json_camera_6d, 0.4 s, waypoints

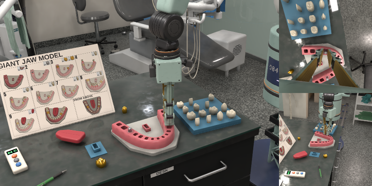R 106 88 1186, 6 89 45, 4 45 -89, 20. Base. Camera 689, -6 -89 -45
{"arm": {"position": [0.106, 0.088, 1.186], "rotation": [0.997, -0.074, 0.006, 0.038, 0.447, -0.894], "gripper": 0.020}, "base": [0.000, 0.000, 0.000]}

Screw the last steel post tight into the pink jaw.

{"arm": {"position": [0.106, 0.088, 1.186], "rotation": [0.997, -0.071, 0.001, 0.033, 0.447, -0.894], "gripper": 0.008}, "base": [0.000, 0.000, 0.000]}
